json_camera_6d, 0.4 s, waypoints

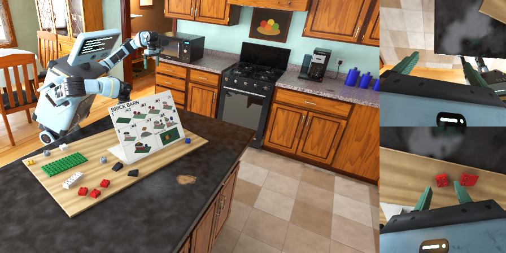R -402 -41 1643, -7 88 46, 30 -42 85, 54. L -280 -447 1952, -8 88 46, -60 33 -73, 110. Base. Camera 831, 7 -88 -47
{"right": {"position": [-0.402, -0.041, 1.643], "rotation": [-0.950, -0.204, 0.237, 0.304, -0.423, 0.854], "gripper": 0.054}, "left": {"position": [-0.280, -0.447, 1.952], "rotation": [0.795, 0.334, -0.506, -0.601, 0.332, -0.727], "gripper": 0.110}, "base": [0.000, 0.000, 0.000]}

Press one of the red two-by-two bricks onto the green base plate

{"right": {"position": [-0.407, -0.005, 1.661], "rotation": [-0.950, -0.203, 0.237, 0.304, -0.423, 0.854], "gripper": 0.054}, "left": {"position": [-0.280, -0.447, 1.952], "rotation": [0.795, 0.334, -0.506, -0.601, 0.332, -0.727], "gripper": 0.110}, "base": [0.000, 0.000, -0.001]}
